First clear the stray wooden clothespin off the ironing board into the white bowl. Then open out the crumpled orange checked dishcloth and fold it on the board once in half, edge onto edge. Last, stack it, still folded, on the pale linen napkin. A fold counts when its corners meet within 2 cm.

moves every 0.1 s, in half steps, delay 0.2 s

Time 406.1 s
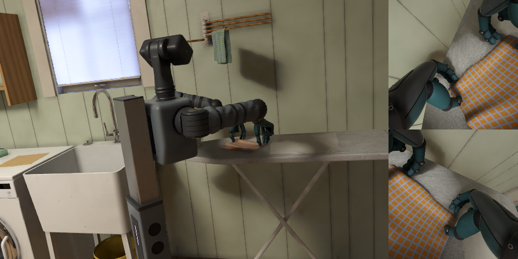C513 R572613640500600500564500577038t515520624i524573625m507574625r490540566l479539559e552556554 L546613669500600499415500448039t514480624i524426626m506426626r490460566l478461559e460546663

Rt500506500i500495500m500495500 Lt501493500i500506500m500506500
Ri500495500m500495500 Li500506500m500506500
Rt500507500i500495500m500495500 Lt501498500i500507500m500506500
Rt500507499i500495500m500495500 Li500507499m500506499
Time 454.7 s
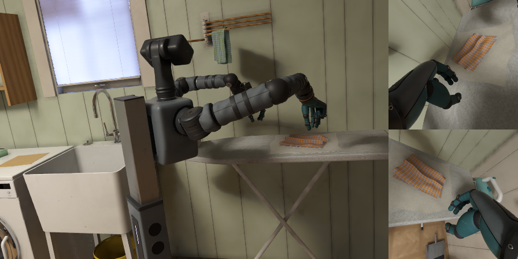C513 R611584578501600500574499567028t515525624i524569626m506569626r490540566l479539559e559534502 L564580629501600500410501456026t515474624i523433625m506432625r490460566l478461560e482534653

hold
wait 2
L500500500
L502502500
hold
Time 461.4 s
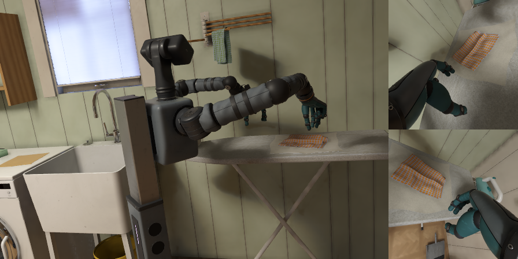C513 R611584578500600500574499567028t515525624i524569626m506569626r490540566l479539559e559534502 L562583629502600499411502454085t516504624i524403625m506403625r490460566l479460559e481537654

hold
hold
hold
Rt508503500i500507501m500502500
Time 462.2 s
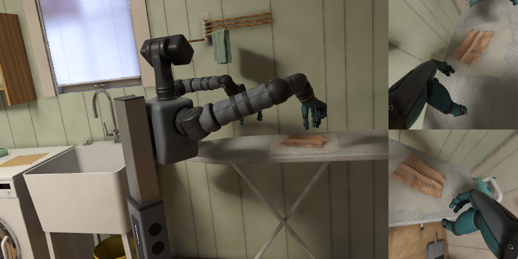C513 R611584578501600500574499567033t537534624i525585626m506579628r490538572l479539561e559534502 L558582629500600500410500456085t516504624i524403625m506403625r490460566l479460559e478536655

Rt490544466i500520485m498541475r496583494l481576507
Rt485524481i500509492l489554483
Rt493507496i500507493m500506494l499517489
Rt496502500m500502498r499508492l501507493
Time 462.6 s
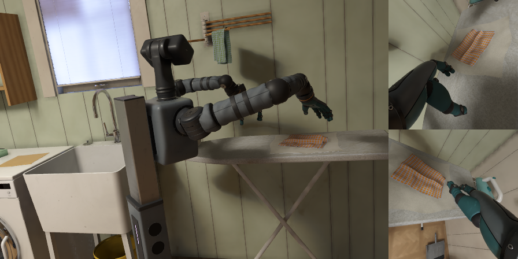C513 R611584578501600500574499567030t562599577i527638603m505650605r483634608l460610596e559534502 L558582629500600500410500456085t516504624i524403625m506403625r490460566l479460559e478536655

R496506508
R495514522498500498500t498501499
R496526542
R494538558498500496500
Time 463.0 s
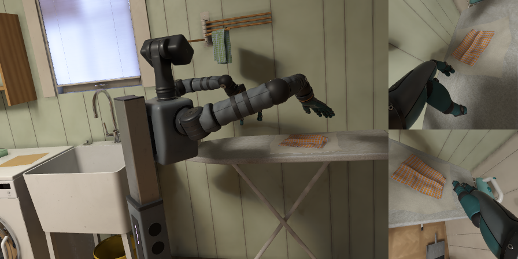C513 R611585579501600500574499567030t556603575i527643597m505653602r482644598l460622586e559534503 L558582628500600500410500456085t516504624i524403625m506403625r490460566l479460559e478536655

R494544566498500494500
R492546568498500494500
R492544566
R494542564498500496500
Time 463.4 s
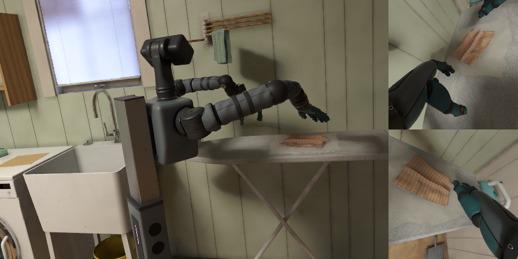C513 R611594592504600498574499567030t555604574i527644597m505653602r482645598l460623585e561536514 L558582629500600500410500456085t516504624i524403625m506403625r490460566l479460559e479536655

R496542556500500494500
R500544544
R503542530500500498500
R505536520
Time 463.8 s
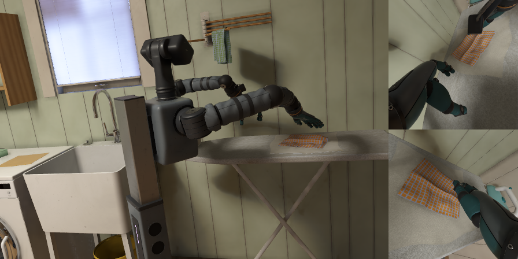C513 R610604606506600497574497567030t556604574i527644597m505653602r482645598l460623585e561541529 L558582629500600500410500456085t516504624i524403625m506403625r490460566l479460559e478536655

R506530512
R506524508
R506520508
R508518508
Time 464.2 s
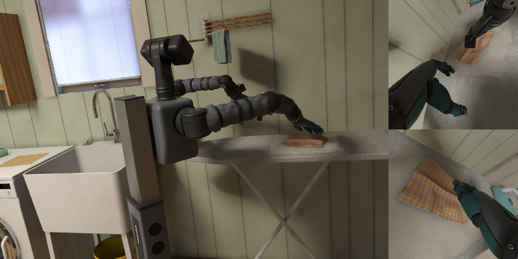C513 R612612610507600496574498567030t556604574i527644597m505653602r482645598l460623585e560548537 L558582629500600500410500456085t516504624i524403625m506403625r490460566l479460559e478536655

R506518506502500498500
R506516504
R506514504502500496500
R504514504504500496500
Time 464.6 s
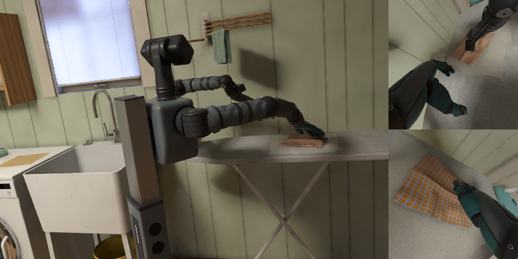C513 R615616613507600497574497567030t556604574i527644597m505653602r482645598l460623585e559552541 L558582629500600500410500456085t516504624i524403625m506403625r490460566l479460559e478536655

R502512502
R502508500502500498500
R502506502
R502502502502500498500
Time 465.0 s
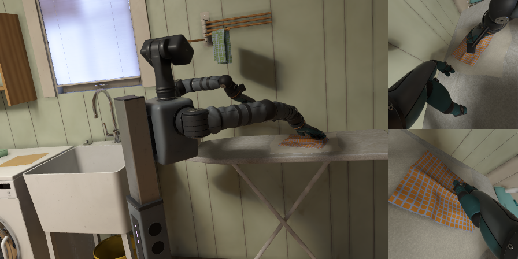C513 R616619614509600499574494567030t556604574i527644597m505653602r482645598l460623585e558556543 L558582629500600500410500456085t516504624i524403625m506403625r490460566l479460559e478536655

R504500504502500498500
R506500504502500498500
R506502506502500498500
R506500506502500496500
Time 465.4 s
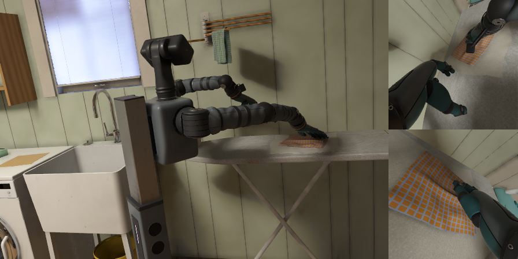C513 R618620616510599500574493567030t556604574i527644597m505653602r482645598l460623585e556558546 L558582629500600500410500456085t516504624i524403625m506403625r490460566l479460559e478536655

R504500504
R502498502502500498500
R496502496
hold
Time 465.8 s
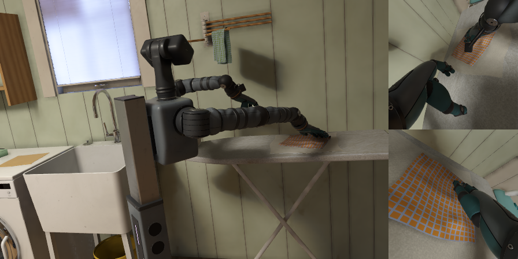C513 R621621618512599501574491567030t556604574i527644597m505653602r482645598l460623585e552562553 L558582629500600500410500456085t516504624i524403625m506403625r490460566l479460559e478536655

hold
hold
hold
R494488494
R492476494
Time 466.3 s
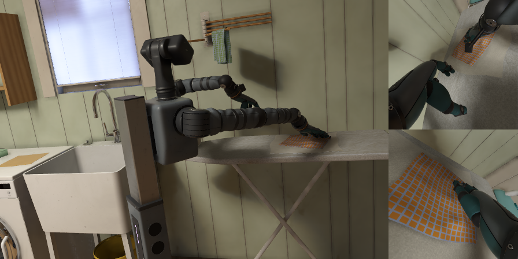C513 R621621618512599501574490567030t556604574i527644597m505653602r482645598l460623585e550564555 L558582629500600500410500456085t516504624i524403625m506403625r490460566l479460559e478536655

R490460490
R489448482
R485440469500500504500
R478438453498500506500
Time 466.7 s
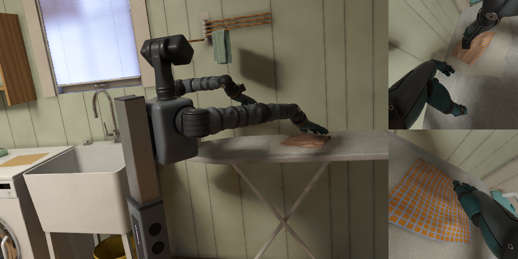C513 R621615618512599501574490567030t556604574i527644597m505653602r482645598l460623585e554559551 L558582629500600500410500456085t516504624i524403625m506403625r490460566l479460559e478536655

R474436439498500508500
R471436431498500508500
R471442427498500508500
R469450425498500508500
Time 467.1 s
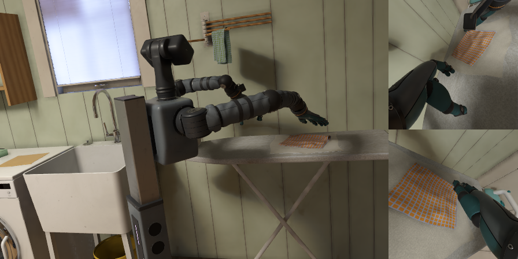C513 R617601607508600500574493567030t556604574i527644597m505653602r482645598l460623585e560546535 L558582629500600500410500456085t516504624i524403625m506403625r490460566l479460559e478536655

R467458421498500508500
R465466417498498508500
R465470417
R467472421500500506500
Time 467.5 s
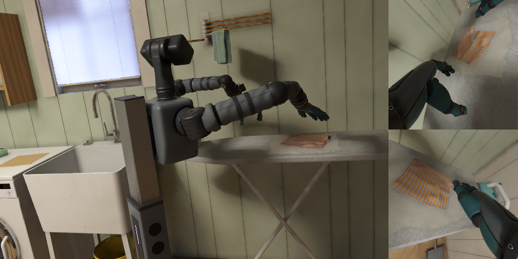C513 R610591590504600500575497567030t556604574i527644597m505653602r482645598l460623585e561537515 L558582629500600500410500456085t516504624i524403625m506403625r490460566l479460559e478536655

R474478439
R481486463
R489494482
R496496496498500502500
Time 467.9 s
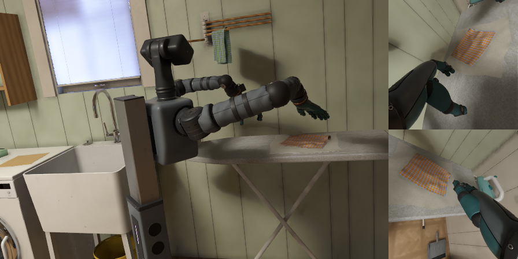C513 R604586575501600500575499566030t556604574i527644597m505653602r482645598l460623585e558535498 L558582628500600500410500456085t516504624i524403625m506403625r490460566l479460559e478536655

hold
hold
hold
hold
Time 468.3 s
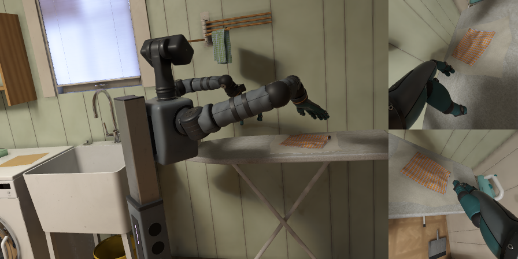C513 R604585574500600500575500567030t556604574i527644597m505653602r482645598l460623585e557535496 L558582629500600500410500456085t516504624i524403625m506403625r490460566l479460559e479536655

hold
hold
hold
hold
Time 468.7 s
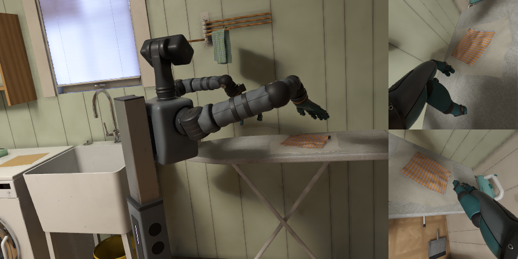C513 R604585574500600500575500567030t556604574i527644597m505653602r482645598l460623585e557535496 L558582629500600500410500456085t516504624i524403625m506403625r490460566l479460559e479536655

hold
hold
hold
hold
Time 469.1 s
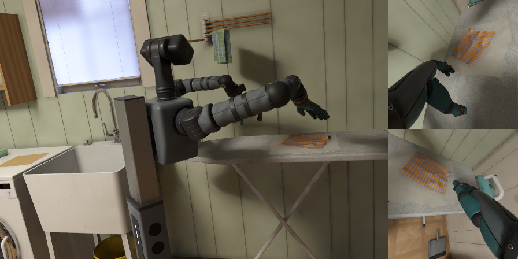C513 R604585574500600499575500567030t556604574i527644597m505653602r482645598l460623585e557535496 L558582629500600500410500456085t516504624i524403625m506403625r490460566l479460559e479536655

done
